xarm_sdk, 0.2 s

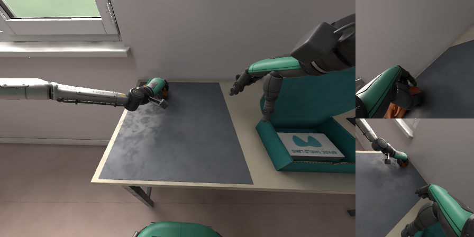R 447 -161 182, -1 0 -100, 90 43 -1, 96, tips 15 -10 124, 21 104 125, 4 103 126, -12 105 122, -28 102 104. L 695 99 25, 54 -19 -82, -77 27 -57, 12, tips 15 -28 124, 15 -67 125, 6 -44 75, -10 -40 66, -22 -39 60. Base. Head 3 34. Camera 190 5 395, 67 5 -74, 6 -100 -1
right.set_servo_cartesian([446.9, -160.8, 182.1, -179.7, -0.5, 115.5])
right.set_gripper_position(850)
right.move_thumb(15.2, -10.1, 123.7)
right.move_index(21.3, 103.6, 125.0)
right.move_middle(4.1, 103.5, 125.6)
right.move_ring(-12.4, 104.5, 121.8)
right.move_little(-27.9, 101.9, 103.7)
left.set_servo_cartesian([695.1, 99.5, 25.0, -145.1, 0.1, -109.3])
left.set_gripper_position(110)
left.move_thumb(14.8, -27.7, 124.2)
left.move_index(15.3, -66.6, 125.0)
left.move_middle(6.3, -43.6, 74.7)
left.move_ring(-9.8, -40.2, 66.4)
left.move_little(-21.7, -39.4, 59.9)
base.move(0.0, 0.0, 0.0)
head.move(3.3, 34.0)

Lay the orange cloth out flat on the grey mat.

right.set_servo_cartesian([447.0, -160.9, 182.2, -179.7, -0.5, 115.5])
right.move_thumb(15.2, -10.2, 123.9)
right.move_index(21.2, 104.0, 125.2)
right.move_middle(4.2, 104.2, 125.5)
right.move_ring(-12.3, 104.9, 121.7)
right.move_little(-27.8, 103.2, 102.8)
left.set_servo_cartesian([699.6, 100.7, 24.6, -145.1, 0.1, -109.3])
left.set_gripper_position(115)
left.move_thumb(15.4, -28.0, 123.9)
left.move_index(15.1, -66.9, 125.0)
left.move_middle(6.2, -43.7, 75.1)
left.move_ring(-9.8, -40.9, 65.8)
left.move_little(-21.3, -39.7, 59.6)
base.move(0.1, 0.0, 0.0)
head.move(3.4, 34.0)
